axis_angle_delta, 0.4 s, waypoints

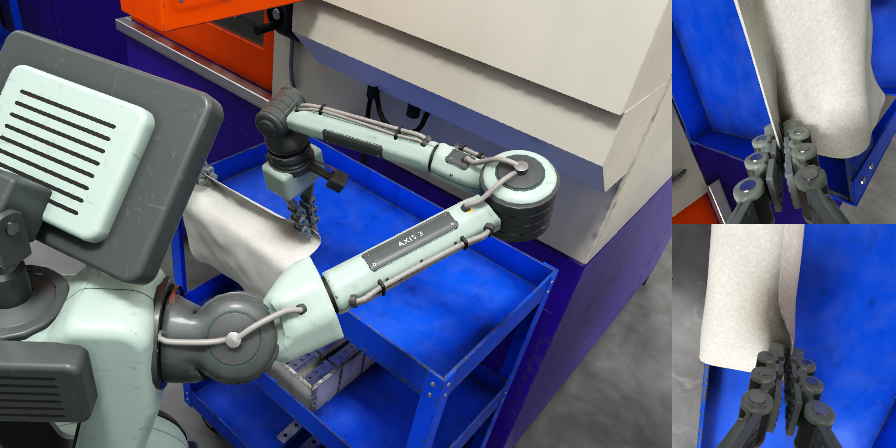R 450 -299 828, 21 -21 -95, 67 -68 30, 2. L 604 -109 818, 45 -46 -77, -54 54 -64, 2. Camera -370 -254 1450, 80 -9 -60, -4 -99 10

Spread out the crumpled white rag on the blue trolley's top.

right position: 5.7 -5.6 -2.7; rotation: -0.56 -0.82 0.09 0.8; gripper: 0.5
left position: 5.5 -5.5 -2.1; rotation: -0.69 -0.73 -0.03 3.8; gripper: 0.0
